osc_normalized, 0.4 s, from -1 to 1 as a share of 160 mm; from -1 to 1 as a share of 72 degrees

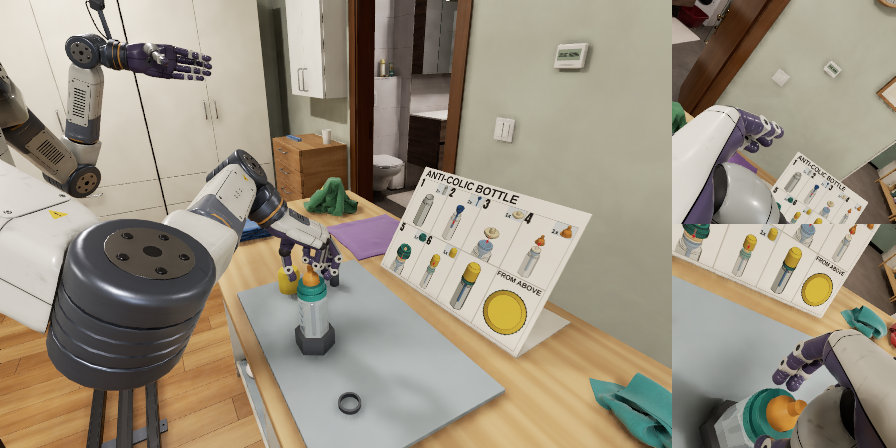R 552 -142 172, 0 0 -100, 95 -30 0, 47, tips 15 14 124, 24 75 125, 7 78 126, -10 43 56, -22 42 51. L 447 273 544, 53 -82 -22, -84 -54 0, 96, tips 15 12 123, 21 -106 124, 4 -106 125, -13 -107 122, -28 -104 102. Base. Camera 341 -683 525, 41 82 -40, 89 -46 -3

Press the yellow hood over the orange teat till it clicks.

[0.045, 0.615, -0.006, 0.156, -0.050, -0.017, -0.55, -0.002, -0.066, 0.000, 0.000, 0.084, 0.000, 0.000, 0.079, 0.000, 0.002, -0.012, 0.042, -0.001, -0.013, 0.027, 0.000, 0.000, 0.000, 0.000, 0.000, 0.000, -1.00, 0.000, 0.000, 0.000, 0.000, 0.000, 0.000, 0.000, 0.000, 0.000, 0.000, 0.000, 0.000, 0.000, 0.000, 0.000, 0.000, 0.000, 0.000]
